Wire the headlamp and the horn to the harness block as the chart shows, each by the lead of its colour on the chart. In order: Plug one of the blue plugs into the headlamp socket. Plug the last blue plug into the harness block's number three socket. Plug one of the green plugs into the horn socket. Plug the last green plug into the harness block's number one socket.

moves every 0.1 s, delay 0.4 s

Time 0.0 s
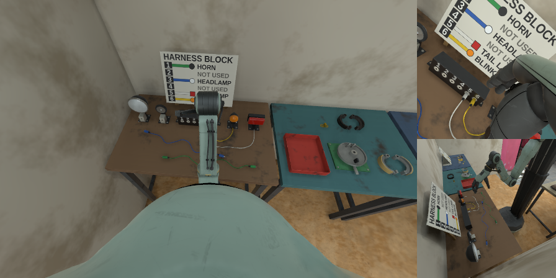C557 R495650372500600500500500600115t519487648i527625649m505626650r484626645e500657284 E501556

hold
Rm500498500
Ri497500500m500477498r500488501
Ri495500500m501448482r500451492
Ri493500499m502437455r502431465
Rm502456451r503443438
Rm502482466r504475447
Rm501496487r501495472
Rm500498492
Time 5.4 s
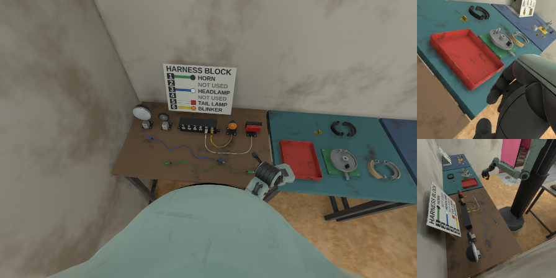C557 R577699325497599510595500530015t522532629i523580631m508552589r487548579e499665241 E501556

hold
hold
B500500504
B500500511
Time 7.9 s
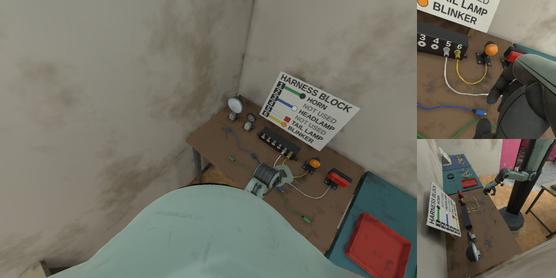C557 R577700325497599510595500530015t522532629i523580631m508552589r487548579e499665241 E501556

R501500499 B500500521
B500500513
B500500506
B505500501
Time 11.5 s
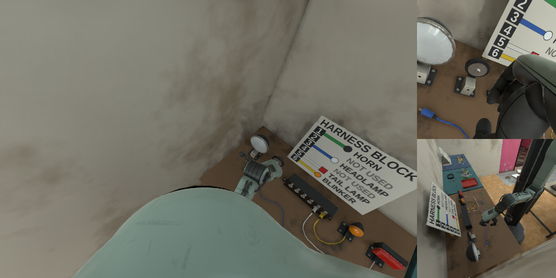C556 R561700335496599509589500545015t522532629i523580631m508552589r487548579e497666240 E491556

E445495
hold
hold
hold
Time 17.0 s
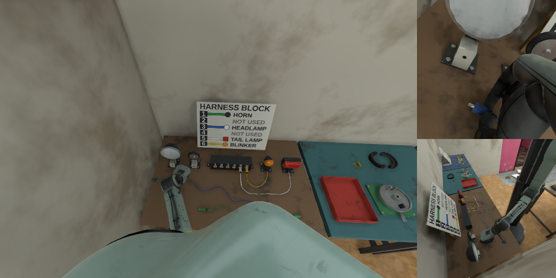C552 R457739359490599504532500595000t522541628i525567631m508552578r487549570e487666248 E449552

R500499500
hold
hold
R499499501499503501500
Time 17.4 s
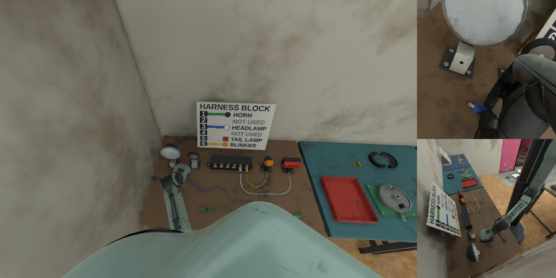C552 R457737360490599504532500595000t522541628i525567631m508554576r486551568e487666248 E449552

R497500501499507502500
R495500501498511503500
R494500501498515504500
R493500502498516505500
R492500501498516505500
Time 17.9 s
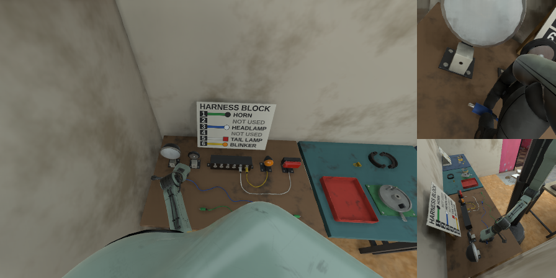C552 R457736360489599503535501594001t522541628i525567631m508554576r486552568e486666249 E449552

R492500501498517505500
R492499502499517505500
R492499501499517505500
R493500500499517506500
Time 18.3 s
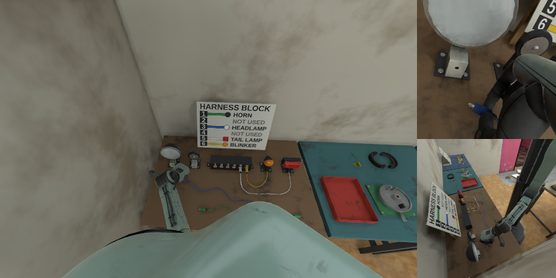C552 R454736360484599503552505585001t522541628i525567631m508554576r486552568e485666252 E449552

R492500500499517506500
R492500500499517505500
R492499501500517505500
R492500500501517505500
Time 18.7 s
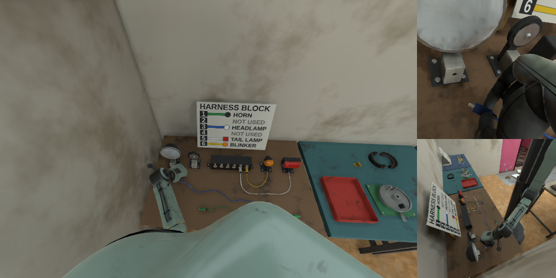C552 R450736361477597508574513566001t522541628i525567631m508554576r486552568e481664257 E449552

R492500501501517505500
R493500502501517505500
R494501504502517505500
R494502505502518505500
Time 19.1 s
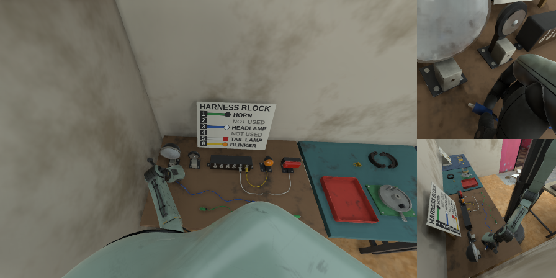C552 R447736361472595513586519547001t522541628i525567631m508554576r486552568e478663260 E449552

R496503507502518505500
R497504509503517504500
R499504510503515504500
R500503510502514503500t504514494
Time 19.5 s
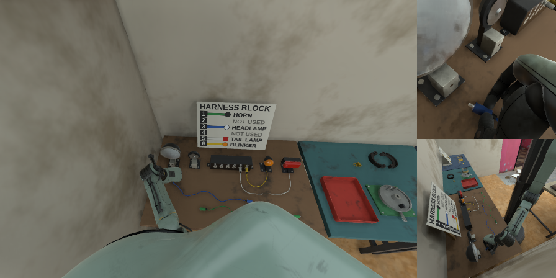C552 R443736362469592524594525524001t522541628i525567631m508554576r486552568e475662264 E449552

R501502507501510502500
R500501504501506501500
hold
R499499501
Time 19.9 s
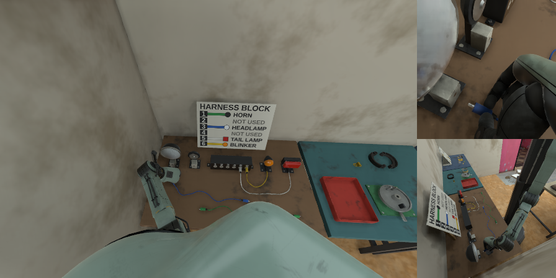C552 R442738367471588537595532497001t522541628i525567631m508554576r486552568e471659272 E449552

hold
hold
R501498502493497501500
R502495504487494502500
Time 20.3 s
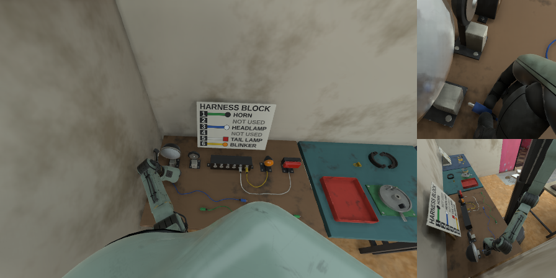C552 R442739369473588540594534490000t523541628i525567631m508554576r486552568e470658274 E449552

R501494505484493502500
R501495505485494502500
R501496505491496501500
R501498504
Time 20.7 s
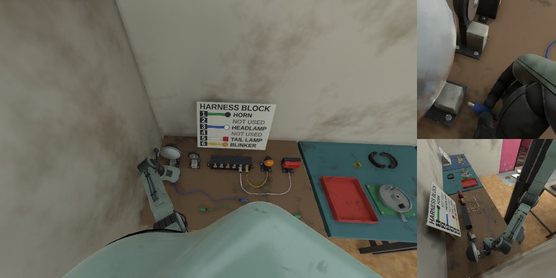C552 R442738370471590533594534491000t523541628i525567631m508554576r486552568e469656278 E449552

R500500504499500500500
R500499506
R502499507500498500500
R502499508500496500500
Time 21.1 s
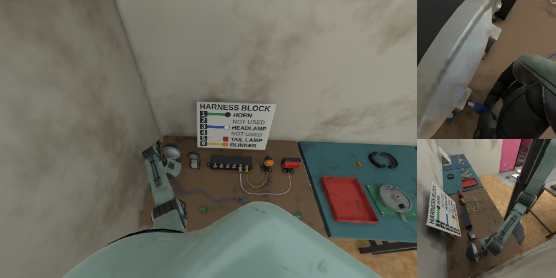C552 R442736370467593515594534492000t523541628i525567631m508554576r486552568e468652285 E449552

R501499509500499500500
R500499511499503500500
R499498512499504500500
R500499511500504500500
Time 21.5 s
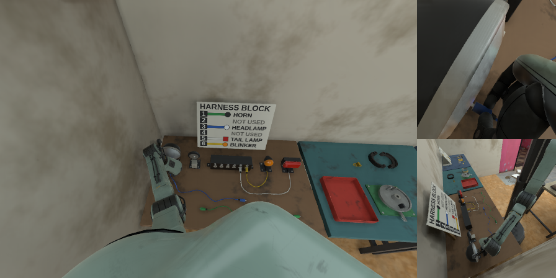C552 R443736373467593514594534493000t523541628i525567631m508554576r486552568e467650288 E449552

R500499508507505499500
R500498507513505499500
R500498505510503499500
hold
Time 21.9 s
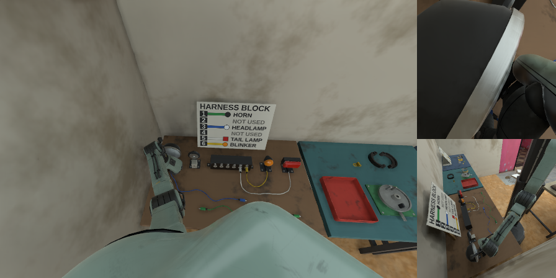C552 R443736375467594513594534490000t522541628i524568631m508554576r486552568e466648292 E449552

Ri503485490
hold
R500497506
R499496506
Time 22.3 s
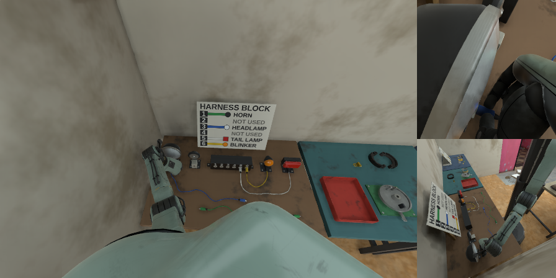C552 R443737376470592526594534489000t521541628i524568631m508554576r486552568e467651287 E449552

R499495506i501484489
R499495508
R500495508
R500496508t506513494i503485490
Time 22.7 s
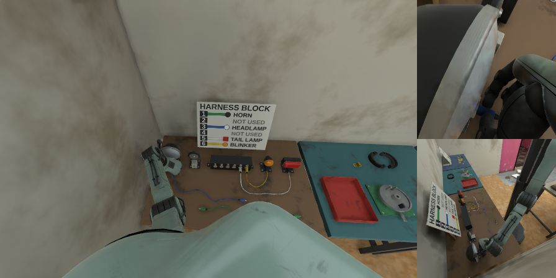C552 R443737376470592526593534489000t521541629i527568631m508554576r486552568e467651287 E449552

hold
hold
Ri500483488
R498497505t503510495i498486490
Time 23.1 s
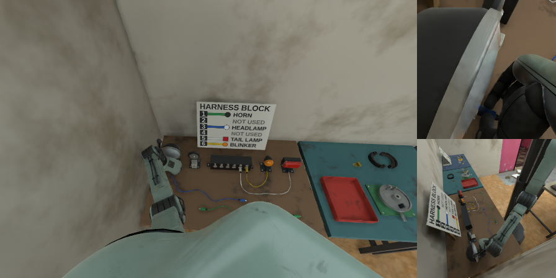C552 R443736376470592526594534489001t521541629i524568631m508554576r486552568e467651287 E449552

R498498502501500500500t501504498i500495497
R498498498t500500499i502500500
Ri501501500
R498499499t500498500i501501500
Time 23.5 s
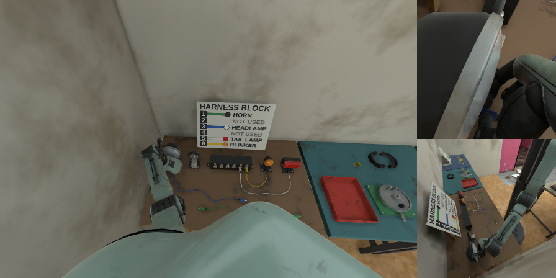C552 R443736377470592526593534488001t522541629i526568632m508554576r486552568e466650287 E449552

R499498497i501501500
R501496495t500496500i500503499m500500501r500499501
R502494489501500500500t500494501i499508499m500499505r500498504
R503492484503501500500t499491502i497510499m500500507r500499506
